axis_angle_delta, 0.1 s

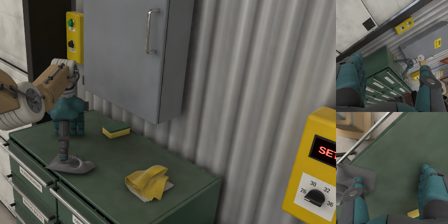R 592 -406 25, 0 -1 -100, 99 12 0, 156, tips 0 -98 180, 43 94 184, 14 94 184, -14 94 184, -43 94 184. L 647 133 100, 42 -91 -3, -44 -23 87, 156, tips 0 96 180, 43 -93 184, 14 -93 184, -14 -93 184, -43 -93 184. Camera -474 -667 634, 91 -8 -40, -4 -99 9

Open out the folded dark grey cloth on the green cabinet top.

right position: -0.2 0.1 0.3; rotation: 0.30 -0.95 0.00 2.3; thumb: 0.0 0.3 0.2; index: 0.0 0.0 0.0; middle: 0.0 -0.1 0.0; ring: 0.0 -0.1 0.0; little: 0.0 -0.1 0.0
left position: 0.0 0.0 0.0; thumb: 0.0 0.0 0.0; index: 0.0 0.1 0.0; middle: 0.0 0.1 0.0; ring: 0.0 0.1 0.0; little: 0.0 0.1 0.0
